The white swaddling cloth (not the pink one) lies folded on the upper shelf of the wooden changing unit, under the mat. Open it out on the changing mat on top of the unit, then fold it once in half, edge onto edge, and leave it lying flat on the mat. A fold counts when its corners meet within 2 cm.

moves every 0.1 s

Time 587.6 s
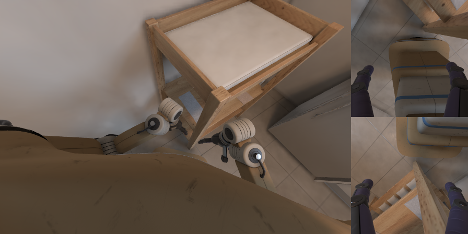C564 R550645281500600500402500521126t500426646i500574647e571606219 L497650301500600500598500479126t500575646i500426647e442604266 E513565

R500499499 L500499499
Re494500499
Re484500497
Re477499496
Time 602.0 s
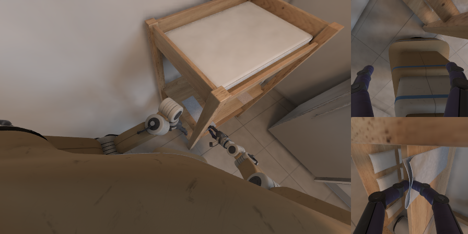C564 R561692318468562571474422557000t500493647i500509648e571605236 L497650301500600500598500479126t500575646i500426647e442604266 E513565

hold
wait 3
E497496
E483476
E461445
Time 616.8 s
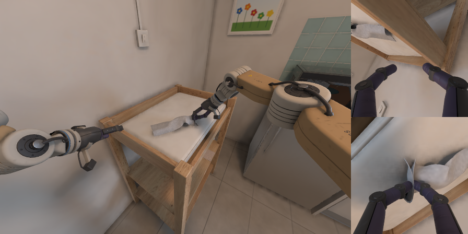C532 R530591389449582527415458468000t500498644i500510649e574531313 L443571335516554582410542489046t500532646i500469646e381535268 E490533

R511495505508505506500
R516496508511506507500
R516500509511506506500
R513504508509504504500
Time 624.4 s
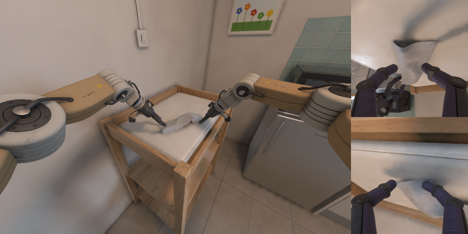C532 R544593393474579556432526431045t500468646i500530646e594531309 L484584371551580531448500585042t500529646i500471647e440529288 E490533

Ri500503500
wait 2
L498507497
L498515497
L498518497
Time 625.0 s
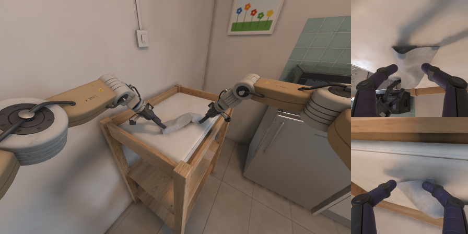C533 R544593393474579556432526431045t500468646i500530646e594531309 L484588371551580531448500585042t500529646i500471647e440531288 E490533

R500500498i500504501 L498517497
L498516497
L498511497
L499506496
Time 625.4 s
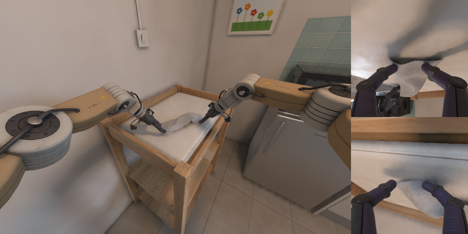C532 R544593393474579556432526431045t500468646i500531646e594531309 L484595371551580531448500585042t500529646i500471647e440535289 E490533

hold
hold
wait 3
Ri500504501 L498500497
L499502497
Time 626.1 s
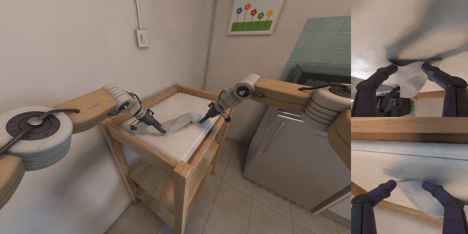C532 R544593393474579556432526431046t500468646i500531646e594531309 L483595371551580531448500585042t500529646i500471647e439535289 E490533

L499502496
L499502496
hold
Lt500496500i500505500
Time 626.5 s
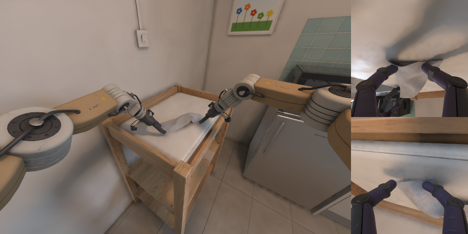C532 R544593393474579556432526431046t500468646i500531646e594531310 L484595372551580531448500585042t500530646i500471646e439536289 E490533

hold
Lt500495500
L499501496t500495500i500505500
Ri500504502 Li500505500
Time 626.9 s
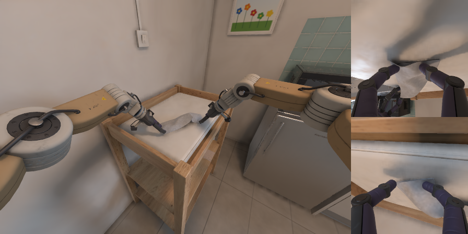C532 R544593393474579556432526431046t500468646i500531646e594531310 L484595372551580531448500585033t500525646i500475647e439536289 E490533

Lt500495500i500505500
Lt500495500i500505500
Ri500505501 Lt500495500i500505500
R499500499 L499501497t500495500i500506500
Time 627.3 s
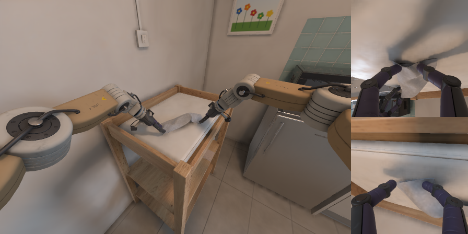C532 R544593393473579556432526431046t500468646i500531647e594531310 L484595372551580532448500585025t500520646i500479647e439536289 E490533

Lt500495500i500506500
Ri500505500 L499501496t500494500i500506500
Lt500494500i500506500
Lt500494500i500506500
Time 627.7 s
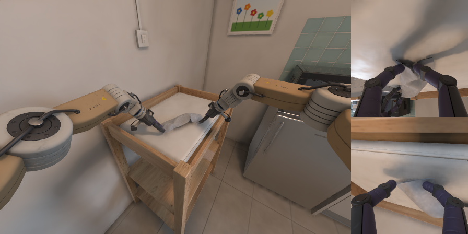C532 R544593393474579556432526431046t500468646i500531647e594531310 L483595372551580532448499585013t500515647i500485647e439536289 E490533

Lt500494500i500506500
L499501496t500494499i500507499
Lt500494499i500507499
Ri500504501 Lt500494499i500507499
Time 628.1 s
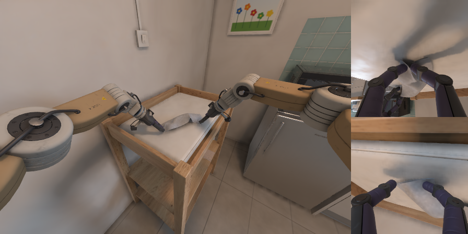C532 R544593393474579556432526431046t500468646i500531647e594531310 L483595372551580532448500585003t500509646i500489647e439536289 E490533

Lt500494500
Lt500496498i500507497
L499501496t500487494i500520491
Lt500480489i500531483
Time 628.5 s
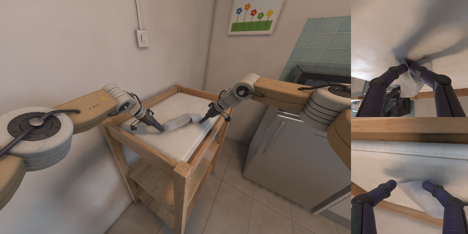C532 R544593393474579556432526431046t500468646i500531647e594531310 L483595372551580532448500585000t500508646i500491647e440536289 E490533

Lt500477487i500533480
hold
hold
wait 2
L496495494t500474485i500537476
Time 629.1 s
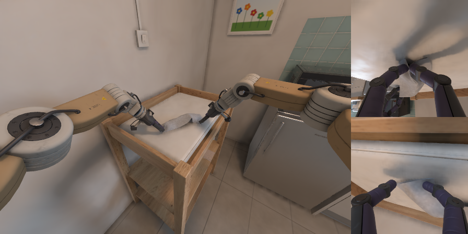C532 R544593393474579556432526431046t500468646i500531647e594531310 L483595372551580532448500585000t500507646i500491647e440536289 E490533

L492490492t500471481i500542470
Ri500503501 L488488491t500470480i500542469
L486489490
L485490490
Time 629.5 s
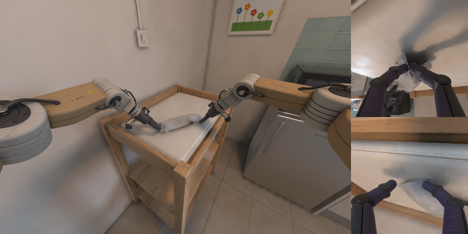C532 R544593393474579556432526431046t500468646i500531647e594531309 L479591369551580532448500585000t500507646i500492647e432530289 E490533

L486492489
L487493490
L488495491
L492497493
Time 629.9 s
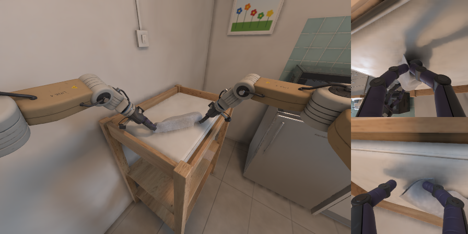C532 R544593393474579556432526431046t500468646i500531647e594531309 L474589366551580532448500585000t500507646i500492647e423527287 E490533

Ri500503500
hold
hold
Li500542469
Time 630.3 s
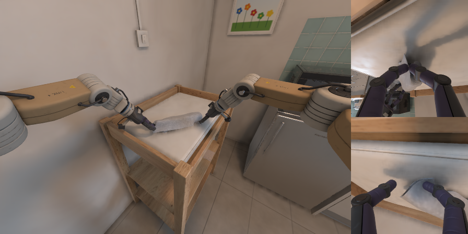C532 R544593393474579556432526431046t500468646i500531646e594531309 L474589366551580531448500585000t500506645i500491647e422527287 E490533

Ri500503501
Li500543468
hold
hold
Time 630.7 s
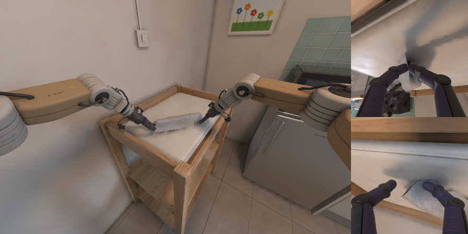C532 R544593393474579556432526431046t500468646i500531646e594531309 L474589366551580531448500585000t500505645i500491647e422527287 E490533

Lt500472482
Ri500502501
hold
hold
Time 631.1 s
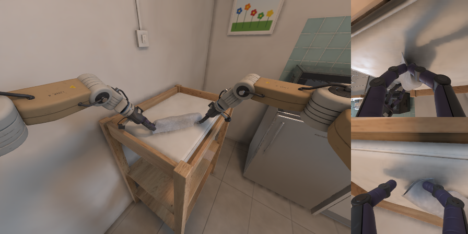C532 R544593393474579556432526431046t500468646i500531647e594531309 L474589366551580531448500585000t500505645i500491647e422527287 E490533

hold
hold
hold
hold
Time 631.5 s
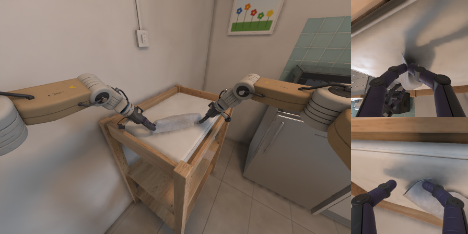C532 R544593393474579556432526431046t500468646i500531647e594531309 L474589366551580531448500585000t500505645i500490648e422527287 E490533

Li500544467
hold
hold
hold
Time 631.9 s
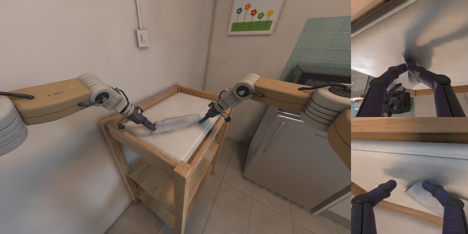C532 R544593393474579556432526431046t500468646i500531647e594531309 L474589366551580531448500585000t500504644i500490648e422527287 E490533

hold
hold
hold
hold
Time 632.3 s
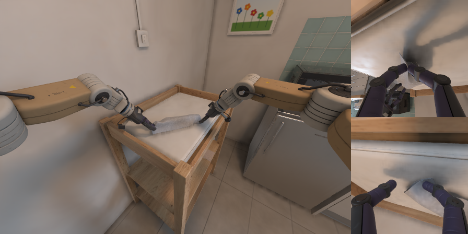C532 R544593393474579556432526431046t500468646i500531647e594531309 L474589366551580531448500585000t500504644i500490648e422527287 E490533

hold
hold
hold
hold
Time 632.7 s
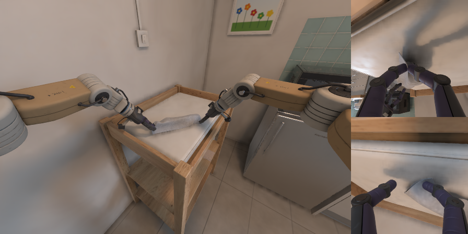C532 R544593393474579556432526431046t500468646i500531647e594531309 L474589366551580531448500585000t500504644i500490648e422527287 E490533

Ri500502500
hold
hold
hold
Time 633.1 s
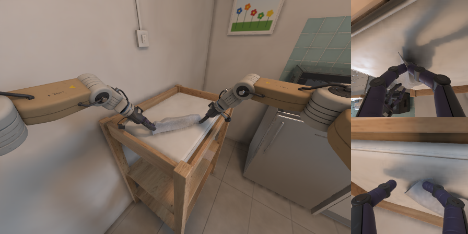C532 R544593393474579556432526431046t500468646i500531646e594531309 L474589366551580531448500585000t500504644i500490648e422527287 E490533

hold
hold
hold
Ri500502501
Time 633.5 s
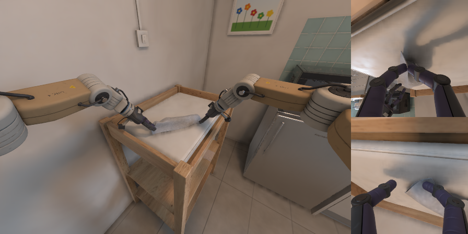C532 R544593393474579556432526431046t500468646i500531646e594531309 L474589366551580531448500585000t500504644i500490648e422527287 E490533

hold
R500500498
hold
hold
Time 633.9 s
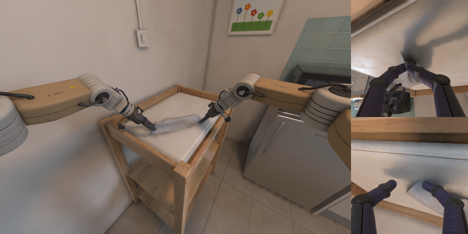C532 R544593393474579556432526431046t500468646i500531647e594531309 L474589366551580531448500585000t500503644i500489648e422527287 E490533

hold
Lt500475484
hold
hold
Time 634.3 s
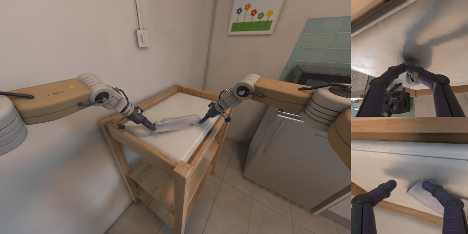C532 R544593393474579556432526431046t500468646i500531647e594531309 L474589366551580531448500585000t500502643i500489648e422526287 E490533

hold
Li500545466
hold
hold
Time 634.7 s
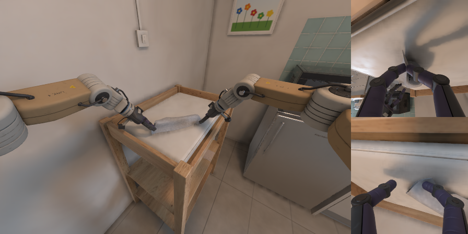C532 R544593393474579556432526431046t500468646i500531647e594531309 L474589366551580531448500585000t500502643i500489648e422527287 E490533

hold
hold
hold
Ri500503501
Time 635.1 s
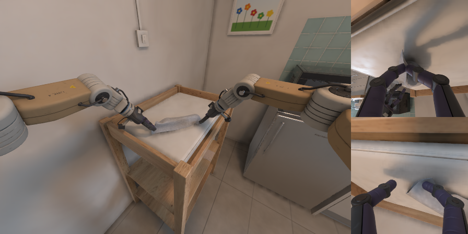C532 R544593393474579556432526431046t500468646i500531647e594531309 L474589366551580531448500585000t500501643i500489648e422527287 E490533

hold
Lt500478485
hold
hold
hold
Ri500503500
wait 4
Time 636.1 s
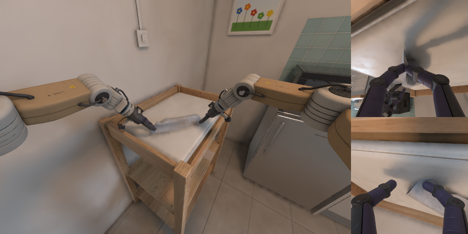C532 R544593393474579556432526431046t500468646i500531646e594531309 L474589366551580531448500585000t500501643i500489648e422527287 E490533

L500490501500498498500
L501481504500496497500
Ri500503501 L502478506500494497500
R500500499 L503479507500493497500
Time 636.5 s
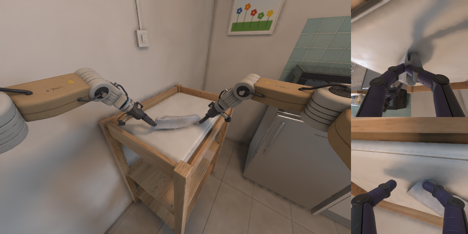C532 R544593393474579556432526431046t500468646i500531646e594531309 L474583368552578534444502583000t500500643i500489648e424525287 E490533

L503479508500493497500
L503479508500494497500
Ri500502501 L503482507501494497500
L503486506501495497500
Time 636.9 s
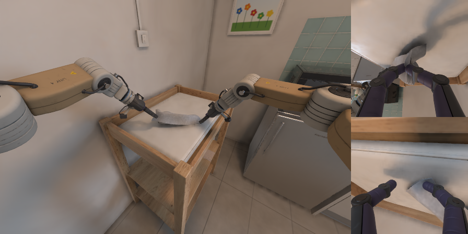C532 R544593393474579556432526431046t500468646i500531646e594531309 L476575373552576539436504577000t500500642i500489648e429523287 E490533

L502491502500497498500
hold
hold
hold
